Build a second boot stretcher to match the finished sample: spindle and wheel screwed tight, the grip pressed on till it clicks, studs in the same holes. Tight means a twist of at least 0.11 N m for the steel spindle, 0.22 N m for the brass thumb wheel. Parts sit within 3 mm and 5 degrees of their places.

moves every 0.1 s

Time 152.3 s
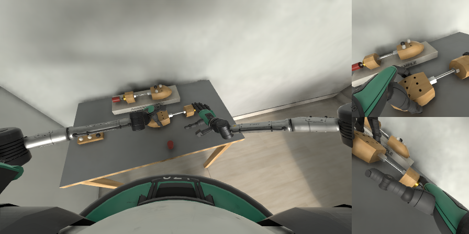C556 R534650347491596525470473592096t623519541i527647591m504653602r482645597l460623585e603555284 L479639343536593511528500404077t515501626i524409626m507408626r489457555l478458551e395569275 E500554

R492510518i502489512
R492511517i501489512
R492510518i499492509
R493509517i498495506
R494503513i497498503e487496512
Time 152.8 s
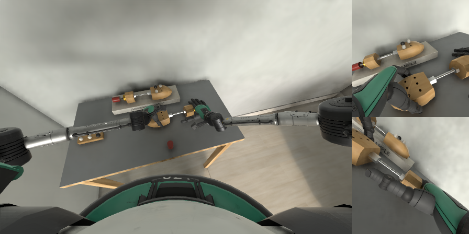C556 R530652357491596525471473592096t623519541i527639602m504653602r482645597l460623585e596557289 L479639343536593511528500404077t515500626i524409626m507408626r489457555l478458551e395569275 E500554

R497495507i497502499
R504486491i498507493
R512480475i500509489
R516481466i502505494
R515484468i503503496e523487483
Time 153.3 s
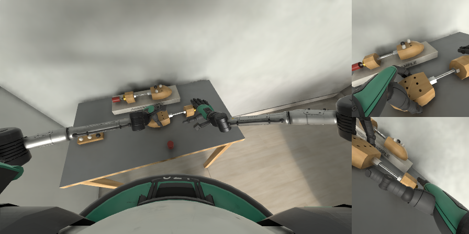C556 R532647351492597524470475592096t623519541i524645595m504653602r482645597l460623585e603552285 L479639343536593511528500404077t515501626i524410626m507408626r489457555l478458551e395569274 E500554

R509491480i502500500e513491490
Ri501499501
hold
hold
Ri500502497
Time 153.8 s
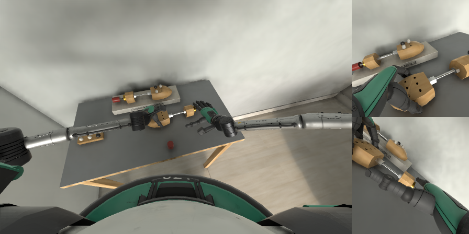C556 R535644344492597523470475592096t623519541i527643598m504653602r482645597l460623585e606550283 L479639343536593511528500404077t515501626i524410626m507408626r489457555l478458551e395569274 E500554

hold
hold
R500486500
R501472500499500501500 L500503500
R502466502493499508500
R503469503487498517500
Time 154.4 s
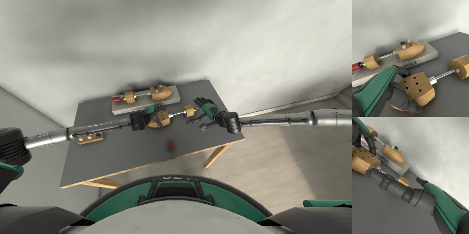C556 R535635344488597520470478593096t623519541i526643597m504653602r482645597l460623585e610544281 L479639343536593511528500404077t515501626i524409626m507408626r489457555l478458551e395569274 E500554

R503475509484497522500
R501483514483497523500
R499490521482497523500
R498494526483497523500
R498494529485498522500e474492529
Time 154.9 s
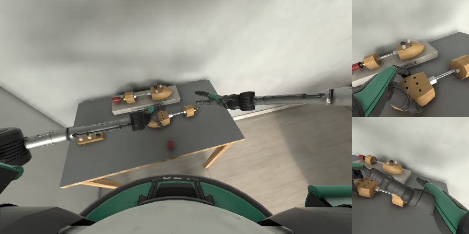C556 R534626351450586490471494595096t623519541i526643597m504653602r482645597l460623585e608533285 L479639343536593511528500404077t515501626i524410626m507408626r489457555l478458551e395569274 E500554

R497493527487498519500e476501523
R498495517491499512500e485504513
R499497506
hold
hold
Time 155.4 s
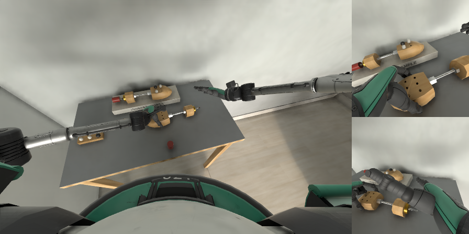C556 R532623358435573479470500595096t623519541i526644597m504653602r482645597l460623585e601534291 L479639343536593511528500404077t515501626i524410626m507408626r489457555l478458551e395569274 E500554

hold
Rt496493515i498498503m500492507r500498502
Rt480480543i494486514m499458523r501475518l501493507
Rt455472562i491473521m500411510r504430520l506460520
Rt427475561i491471520m502405472r507404486l515426503
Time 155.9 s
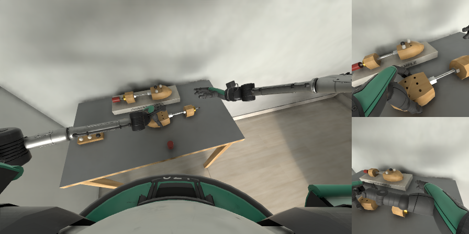C556 R532623358435573479470500595096t605499583i521630610m503607625r484615617l462611595e601534291 L479639343536593511528500404077t515501626i524410626m507408626r489457555l478458551e395569274 E500554

Rt413488540i495475513m503436453r506424452l517427469
Rr504466451l505457459
Rl506490470
Rm500499494r500500492l504500493
Rt496500500m500500496l502501496
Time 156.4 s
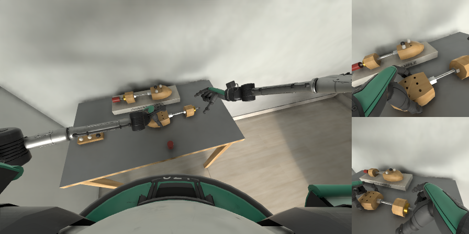C556 R532623358435573479470500595072t518487623i516605623m506543577r490540567l478539562e601534291 L479639343536593511528500404077t515501626i524410626m507408626r489457555l478458551e395569274 E500554

Rt497510502i499489502
Rt498515502i500484502
Rt499516501i500483501
Rt500512500i500493500
Rt500503500i500496500
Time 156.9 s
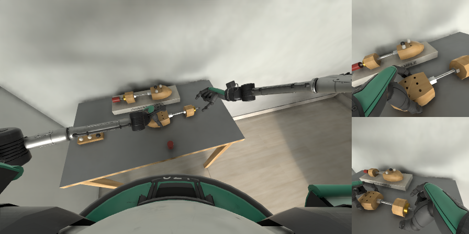C556 R532623358435573479470500595046t515504624i515588625m506544574r490540566l478539560e601534291 L479639343536593511528500404077t515501626i524410626m507408626r489457555l478458551e395569274 E500554

Rt500503500i500497500
Ri500498500
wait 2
R494511504507499503500t500502500i500496500
R488522508513499506500t500504500
R488529508517500507500
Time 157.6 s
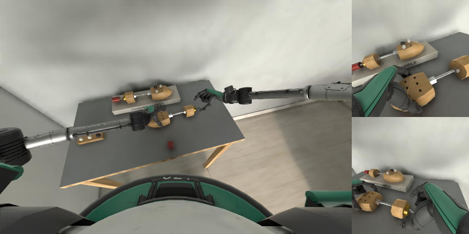C556 R530628359433572485469491595039t515509625i515583625m506544574r490540566l478539560e601542290 L479639343536593511528500404077t515501626i524410626m507408626r489457555l478458551e395569274 E500554

R490528507517501507500t500504500
R494526503512501505500t500505500i500493500m500500499
R496521500506501502500t499500500i500499500m499500500
R498512500t500504500i500496500m500500499
Rt500499500i500503500m500500501
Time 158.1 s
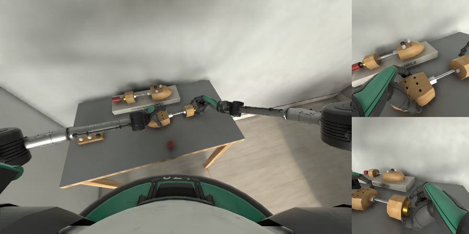C556 R527639361428570497470473591033t515513625i515579625m506543574r490540566l478539560e598559286 L479639343536593511528500404077t515501626i524410626m507408626r489457555l478458551e395569274 E500554

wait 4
Rm500500499
hold
R500500500
hold
Rt500503500i500497500
R501500500t500505500i500495500
